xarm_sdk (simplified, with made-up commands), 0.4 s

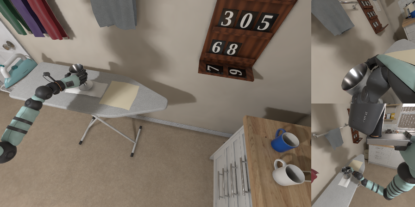R 541 -176 128, 93 16 -34, 17 -99 0, 74, tips 16 6 125, 25 96 125, 5 93 125, -15 89 121, -37 89 109. Base. Camera -153 -717 823, 57 3 -82, 6 -100 0
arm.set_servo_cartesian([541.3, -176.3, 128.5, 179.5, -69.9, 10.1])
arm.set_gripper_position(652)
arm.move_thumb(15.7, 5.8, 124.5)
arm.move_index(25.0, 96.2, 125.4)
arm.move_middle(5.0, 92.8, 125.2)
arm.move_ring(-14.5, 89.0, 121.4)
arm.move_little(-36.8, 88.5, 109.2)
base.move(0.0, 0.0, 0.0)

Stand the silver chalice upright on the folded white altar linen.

arm.set_servo_cartesian([541.4, -174.9, 109.0, 179.5, -69.9, 10.1])
arm.set_gripper_position(521)
arm.move_thumb(19.1, 28.9, 122.5)
arm.move_index(24.0, 82.4, 126.5)
arm.move_middle(5.0, 84.1, 124.3)
arm.move_ring(-14.6, 88.8, 121.4)
arm.move_little(-37.2, 88.5, 109.6)
base.move(-0.1, -0.1, 0.0)
